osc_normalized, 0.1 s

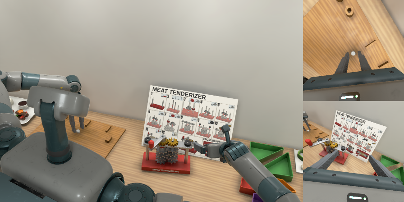R 608 -272 228, 65 53 -54, 63 -78 0, 128. L 585 419 39, 0 0 -100, 94 -34 0, 36. Base. Camera -460 -565 1169, 73 39 -57, 49 -87 2

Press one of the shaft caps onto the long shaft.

[0.000, 0.000, 0.000, 0.000, 0.000, 0.000, -1.00, -0.003, -0.002, -0.017, 0.000, 0.000, 0.000, 0.44, 0.000, 0.000, 0.000]
